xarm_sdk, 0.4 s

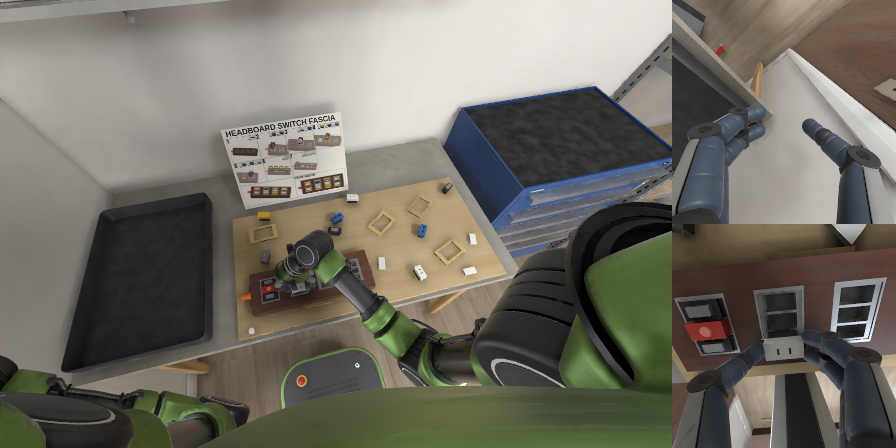R 375 35 83, -1 -2 -100, 0 -100 2, 40, tips 0 -29 145, 12 28 146, -12 28 147. L 159 569 248, 2 24 -97, -75 64 14, 40, tips 0 29 146, 12 -28 147, -12 -28 147. Base. Head -14 59. Camera 98 -15 879, 50 -12 -86, -24 -97 0
right.set_servo_cartesian([375.5, 35.0, 82.5, 178.9, 0.5, 0.0])
right.set_gripper_position(267)
right.move_thumb(0.0, -28.9, 145.2)
right.move_index(11.5, 27.6, 146.2)
right.move_middle(-11.5, 28.1, 146.6)
left.set_servo_cartesian([158.7, 569.4, 247.7, 171.5, 11.4, -132.1])
left.set_gripper_position(269)
left.move_thumb(0.0, 29.2, 145.6)
left.move_index(11.5, -27.8, 147.0)
left.move_middle(-11.5, -27.8, 147.0)
base.move(0.0, 0.0, 0.0)
head.move(-13.9, 58.9)

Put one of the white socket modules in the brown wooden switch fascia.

right.set_servo_cartesian([374.9, 35.0, 69.6, 178.9, 0.6, 0.0])
right.set_gripper_position(165)
right.move_thumb(0.0, -25.9, 145.2)
right.move_index(11.5, 23.6, 145.2)
right.move_middle(-11.5, 26.1, 146.8)
left.set_servo_cartesian([158.6, 569.3, 247.7, 171.5, 11.5, -132.1])
left.move_thumb(0.0, 29.8, 145.7)
left.move_index(11.5, -28.1, 147.1)
left.move_middle(-11.5, -28.1, 147.1)
base.move(0.1, 0.1, 0.0)
head.move(-13.7, 59.0)
